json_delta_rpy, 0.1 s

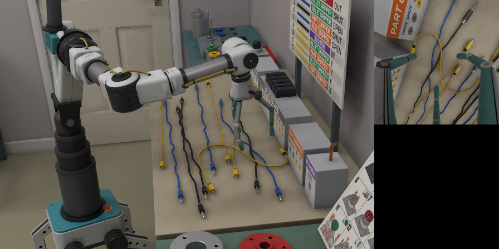R 484 -607 79, 12 -5 -99, -91 40 -13, 121, tips 0 -67 200, 58 34 200, -58 33 200. Base. Camera -250 -1905 877, 33 83 -45, 91 -40 -6

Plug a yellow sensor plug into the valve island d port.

{"arm": {"position": {"x": 2.9, "y": -0.8, "z": -0.1}, "rotation": {"roll": 0.5, "pitch": 1.3, "yaw": 0.0}, "grip": 0.58, "thumb": {"thumb_x": 0.0, "thumb_y": 3.3, "thumb_z": 0.2}, "index": {"index_x": -2.3, "index_y": -0.3, "index_z": 0.1}, "middle": {"middle_x": 2.9, "middle_y": -1.4, "middle_z": 0.1}}}
